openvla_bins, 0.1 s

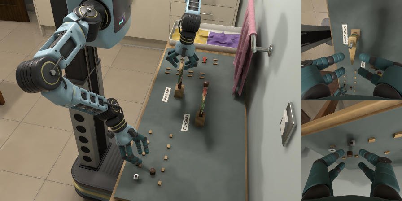R -43 208 1136, 50 80 33, 48 -57 66, 33, tips 18 -25 131, 19 24 131, -19 25 131, -19 -25 131. L 132 -147 1335, -12 73 67, 97 24 -9, 27, tips 19 21 109, 19 -22 109, -19 -21 110, -19 21 109. Base. Camera 976, 2 -75 -66

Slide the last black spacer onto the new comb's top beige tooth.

128 130 129 126 130 124 74 128 128 128 128 128 128 128 128 128 128 128 128 130 118 124 128 128 128 61 128 128 128 128 128 128 128 128 128 128 128 128 128 128 128
